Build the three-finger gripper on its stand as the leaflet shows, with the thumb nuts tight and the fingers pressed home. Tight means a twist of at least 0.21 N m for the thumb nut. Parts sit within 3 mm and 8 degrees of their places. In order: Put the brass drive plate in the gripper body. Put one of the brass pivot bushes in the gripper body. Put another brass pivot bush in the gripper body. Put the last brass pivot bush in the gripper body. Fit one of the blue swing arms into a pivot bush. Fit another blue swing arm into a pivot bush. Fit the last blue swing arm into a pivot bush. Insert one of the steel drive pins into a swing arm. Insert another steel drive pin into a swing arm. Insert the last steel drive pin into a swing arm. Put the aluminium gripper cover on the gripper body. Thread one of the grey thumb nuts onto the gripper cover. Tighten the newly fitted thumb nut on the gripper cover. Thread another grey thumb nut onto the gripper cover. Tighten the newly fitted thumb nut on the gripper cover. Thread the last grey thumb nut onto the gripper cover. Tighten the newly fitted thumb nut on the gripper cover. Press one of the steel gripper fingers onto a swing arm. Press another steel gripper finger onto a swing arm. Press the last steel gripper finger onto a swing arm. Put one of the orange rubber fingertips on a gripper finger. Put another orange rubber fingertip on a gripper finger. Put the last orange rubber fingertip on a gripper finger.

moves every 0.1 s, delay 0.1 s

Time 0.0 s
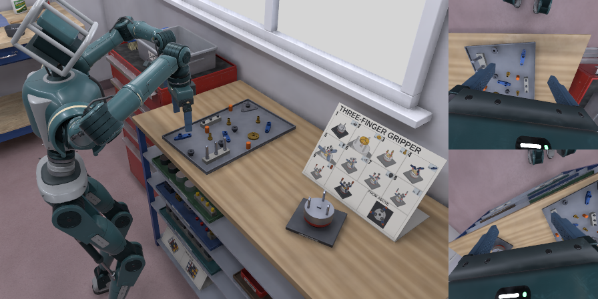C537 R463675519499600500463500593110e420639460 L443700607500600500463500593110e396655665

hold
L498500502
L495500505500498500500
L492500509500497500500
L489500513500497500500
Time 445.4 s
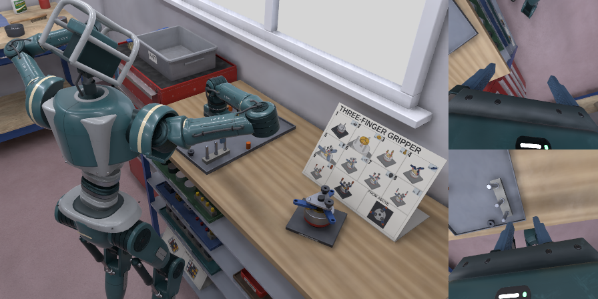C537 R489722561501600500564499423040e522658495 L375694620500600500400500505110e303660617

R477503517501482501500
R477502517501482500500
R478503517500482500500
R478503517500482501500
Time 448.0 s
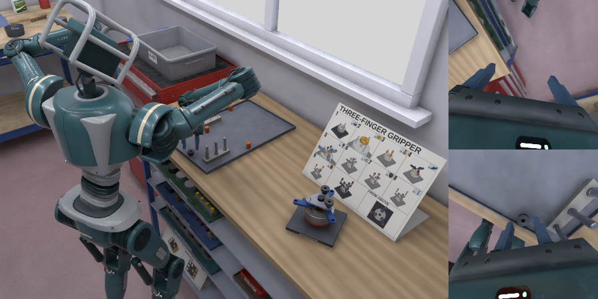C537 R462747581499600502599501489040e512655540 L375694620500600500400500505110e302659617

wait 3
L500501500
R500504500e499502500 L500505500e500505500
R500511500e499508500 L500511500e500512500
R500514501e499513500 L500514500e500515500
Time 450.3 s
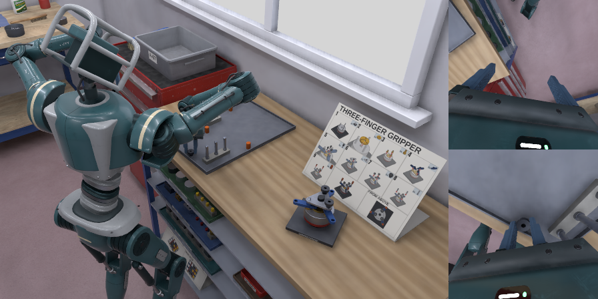C537 R462752581499600503599501489027e512659540 L375699620500600500400500505110e302664617

hold
R500499500 L500499500
R500493500e500494499 L500493500e500494500
R500484500e500486499 L500484500e500485500
R500478500e500480499 L500478500e501480500
R500478500e500479499 L500478500e501480500
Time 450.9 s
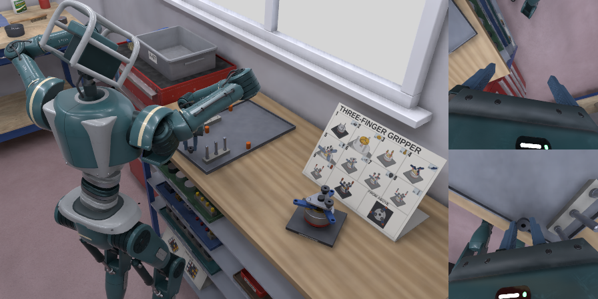C537 R462747581499600503599501489027e512655540 L375694620500600500400500505110e303661617

R500482500e500482500 L500483500e500482500
R500490500e500488502 L500490500e499488500
hold
hold
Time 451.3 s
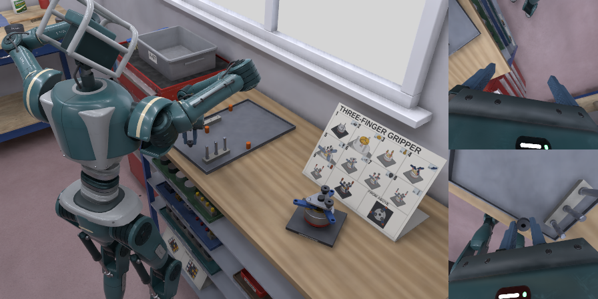C537 R462741581499600503599501489027e512648540 L375687620500600500400500505110e303653617

hold
hold
R500499500 L500500500
R500496500
R500492500
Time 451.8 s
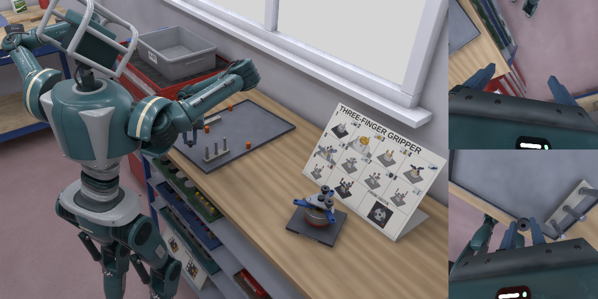C537 R462741581499600503599501489027e512648540 L375687620500600500400500505110e302653617

R500485500
R500477500
R502470498
R507466494499499500500e506488478
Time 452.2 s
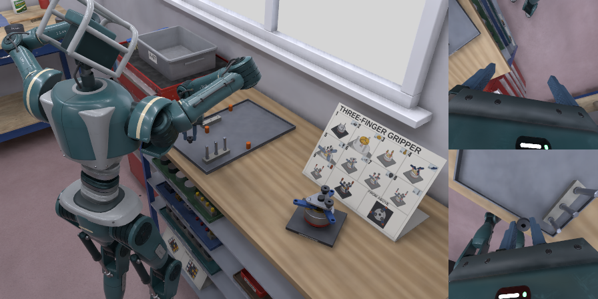C537 R462734582499600503599501489027e512644537 L375688620500600500400500505110e302653617

R516469486499497500500
R524476477499495500500
R530485471500494500500e514499450
R533493468500493500500
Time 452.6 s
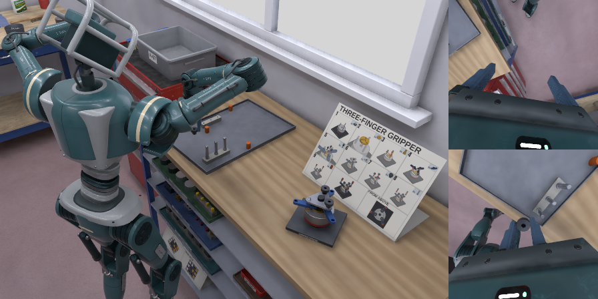C537 R468721575499600502600501494027e516640523 L375688620500600500400500505110e302653617

R534497468499492499500
R536499468499491499500
R537499468499491499500
R537498467499492499500
